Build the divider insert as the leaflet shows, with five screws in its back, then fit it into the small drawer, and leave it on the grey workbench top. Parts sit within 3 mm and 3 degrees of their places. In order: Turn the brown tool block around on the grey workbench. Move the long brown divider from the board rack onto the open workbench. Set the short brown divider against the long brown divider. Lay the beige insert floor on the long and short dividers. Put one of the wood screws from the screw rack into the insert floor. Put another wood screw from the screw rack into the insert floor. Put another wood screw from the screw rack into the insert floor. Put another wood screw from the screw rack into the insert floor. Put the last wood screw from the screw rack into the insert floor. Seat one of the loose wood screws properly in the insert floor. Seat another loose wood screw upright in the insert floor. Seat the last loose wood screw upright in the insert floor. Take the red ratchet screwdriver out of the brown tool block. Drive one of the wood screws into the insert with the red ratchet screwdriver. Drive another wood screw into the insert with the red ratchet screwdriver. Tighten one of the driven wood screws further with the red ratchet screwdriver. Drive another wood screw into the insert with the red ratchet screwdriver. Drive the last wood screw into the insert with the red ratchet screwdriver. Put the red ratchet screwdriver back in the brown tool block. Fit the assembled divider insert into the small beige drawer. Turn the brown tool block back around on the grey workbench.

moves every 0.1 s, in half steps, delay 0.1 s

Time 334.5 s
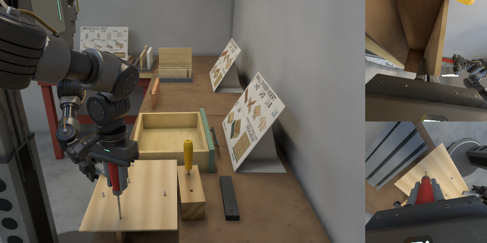C525 R457618409500600499409500541027e434521360 L438644456567500426500400500005e380604556

R502516498502590500500e498508500
R502516500502578500500
R500516500502536500500
hold
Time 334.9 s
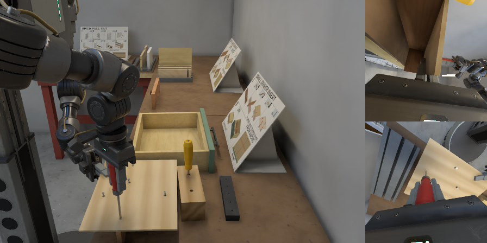C525 R457618409500600499432501574027e435521361 L438644456567500426500400500005e380604556

hold
R500516498504530499500
R500516498504552499500
R500516498502544500500
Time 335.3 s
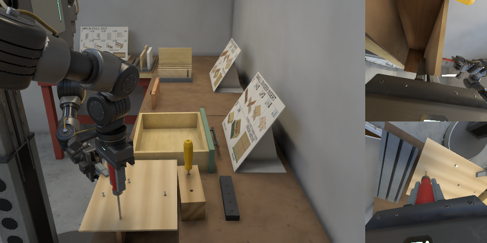C525 R457618409500600499441501581027e434521360 L438644456567500426500400500005e380604556

R500518498502522500500
hold
hold
hold
